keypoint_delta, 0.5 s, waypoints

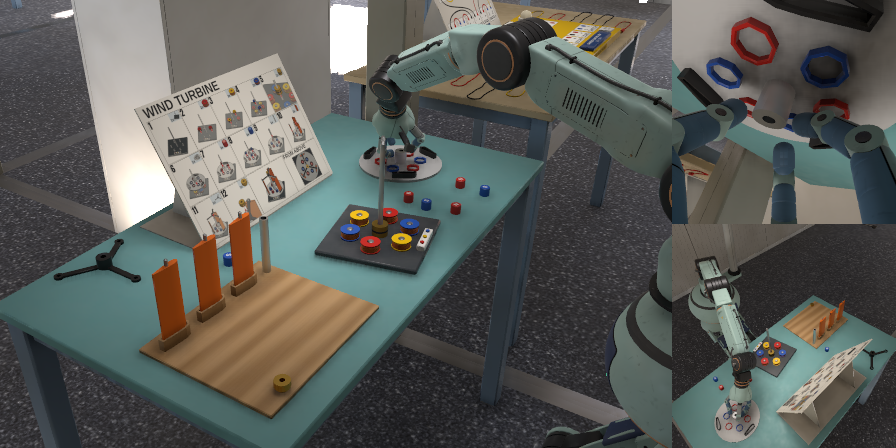R 138 667 1513, 10 84 53, -98 0 19, 33, tips 0 -40 146, 14 8 147, -15 9 147. Base. Camera 713, 0 50 86, 100 0 0

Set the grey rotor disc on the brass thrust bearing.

R499515500496500501505500499t500500500i500500500m500501500
